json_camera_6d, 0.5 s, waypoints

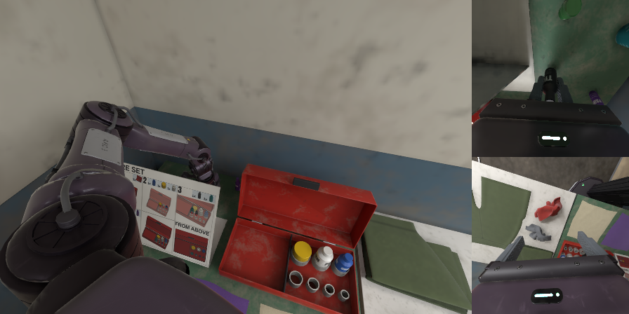R 439 348 150, 0 73 68, -100 3 -3, 110. L -91 186 860, 16 76 63, 34 -64 69, 26. Base. Head 43 43. Camera 769, 0 -73 -68
{"right": {"position": [0.439, 0.348, 0.150], "rotation": [0.039, 0.684, -0.729, -0.999, 0.026, -0.029], "gripper": 0.110}, "left": {"position": [-0.091, 0.186, 0.860], "rotation": [-0.926, -0.104, 0.362, 0.341, -0.640, 0.689], "gripper": 0.026}, "base": [0.000, 0.000, 0.000], "head": [0.749, 0.750]}

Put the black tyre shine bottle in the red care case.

{"right": {"position": [0.439, 0.348, 0.149], "rotation": [0.039, 0.684, -0.729, -0.999, 0.026, -0.029], "gripper": 0.110}, "left": {"position": [-0.078, 0.031, 0.770], "rotation": [-0.925, -0.097, 0.368, 0.341, -0.642, 0.687], "gripper": 0.014}, "base": [0.000, 0.000, 0.000], "head": [0.749, 0.752]}
